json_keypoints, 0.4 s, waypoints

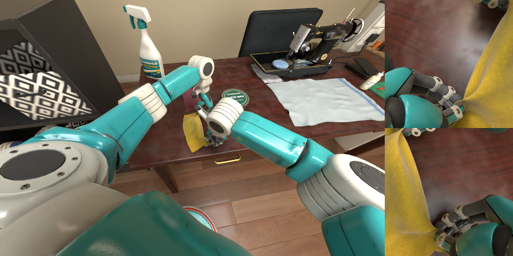R 316 129 774, -37 34 -87, 86 -24 -46, 0, tips 10 30 80, 14 38 82, 3 38 82, -8 33 80, -18 35 72. L 397 215 774, -37 33 -87, -38 80 46, 0, tips 10 -29 80, 13 -38 82, 3 -38 82, -8 -34 80, -18 -35 72. Camera 117 44 1136, 47 34 -81, 58 -81 0
{"right": {"points": [360.9, 89.0, 878.0, 307.7, 131.7, 778.7, 324.8, 126.9, 769.5], "thumb": [9.9, 30.4, 79.5], "index": [13.8, 38.0, 82.3], "middle": [3.0, 38.3, 81.6], "ring": [-8.0, 33.1, 80.1], "little": [-18.4, 35.5, 71.9]}, "left": {"points": [441.2, 174.9, 878.0, 393.3, 222.5, 778.3, 400.8, 206.5, 769.1], "thumb": [10.4, -29.2, 79.9], "index": [13.1, -37.7, 82.0], "middle": [2.9, -37.7, 81.9], "ring": [-8.1, -33.8, 80.3], "little": [-18.3, -34.8, 72.0]}}

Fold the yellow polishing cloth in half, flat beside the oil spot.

{"right": {"points": [358.4, 92.5, 877.9, 318.4, 123.5, 768.7, 336.5, 117.8, 762.3], "thumb": [10.4, 28.4, 80.2], "index": [13.8, 37.0, 81.8], "middle": [2.5, 39.3, 82.2], "ring": [-8.0, 37.1, 80.1], "little": [-18.4, 39.0, 71.9]}, "left": {"points": [436.6, 177.7, 878.8, 399.7, 218.3, 771.0, 413.2, 191.4, 760.9], "thumb": [10.4, -19.5, 82.0], "index": [14.1, -42.8, 83.0], "middle": [2.9, -42.7, 82.9], "ring": [-8.1, -40.9, 80.3], "little": [-18.3, -42.9, 72.0]}}
